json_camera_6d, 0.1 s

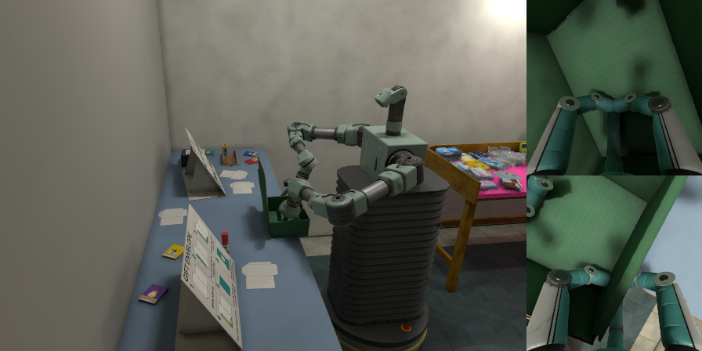R 126 155 1876, -36 91 19, -14 -26 96, 7, tips 0 -14 130, 7 8 129, -6 8 129. L 88 223 1740, -25 72 65, 96 8 28, 0, tips 0 5 132, 5 -4 132, -5 -4 132. Base. Camera 896, 0 -92 -40
{"right": {"position": [0.126, 0.155, 1.876], "rotation": [-0.922, -0.319, -0.219, -0.138, -0.258, 0.956], "gripper": 0.007, "thumb": [0.000, -0.014, 0.130], "index": [0.007, 0.008, 0.129], "middle": [-0.006, 0.008, 0.129]}, "left": {"position": [0.088, 0.223, 1.740], "rotation": [-0.154, -0.690, 0.707, 0.956, 0.076, 0.282], "gripper": 0.000, "thumb": [0.000, 0.005, 0.132], "index": [0.005, -0.004, 0.132], "middle": [-0.005, -0.004, 0.132]}, "base": [0.000, 0.000, 0.000]}

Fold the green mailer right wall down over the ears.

{"right": {"position": [0.120, 0.153, 1.871], "rotation": [-0.922, -0.295, -0.249, -0.137, -0.352, 0.926], "gripper": 0.000, "thumb": [0.000, -0.002, 0.123], "index": [-0.005, -0.003, 0.119], "middle": [0.005, -0.003, 0.119]}, "left": {"position": [0.081, 0.201, 1.735], "rotation": [-0.186, -0.693, 0.697, 0.953, 0.046, 0.299], "gripper": 0.008, "thumb": [0.000, -0.007, 0.121], "index": [-0.013, 0.007, 0.115], "middle": [0.013, 0.007, 0.116]}, "base": [0.000, 0.000, 0.000]}
